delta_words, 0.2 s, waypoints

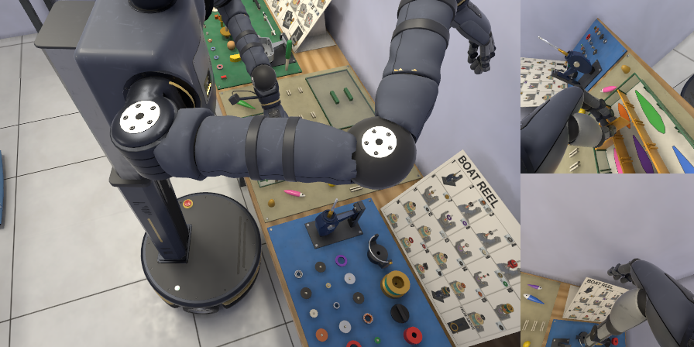R 370 459 553, 0 100 0, 100 0 -1, 96, tips 15 -12 123, 21 106 124, 4 106 125, -13 107 122, -28 104 102. L 76 917 677, 16 99 1, -30 3 95, 0, tips 15 -41 124, 24 -54 126, 6 -54 125, -10 -43 56, -22 -42 51. Base. Camera 1764, 2 85 53, 100 -3 0

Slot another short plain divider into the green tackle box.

R right 0 L left 1 down 8 tipaway 0t502486494i498508497m500506497r500501500l501501501 B500500500
